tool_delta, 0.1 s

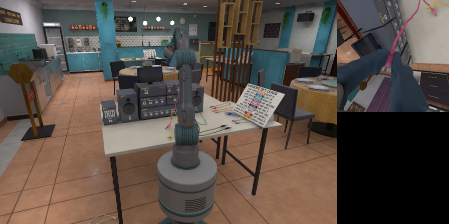R -6 202 1579, -33 87 38, -31 28 -91, 11. Base. Camera 1511, 0 36 93, 100 1 0

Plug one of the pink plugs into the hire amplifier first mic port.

R487502482500501505489 B500500500
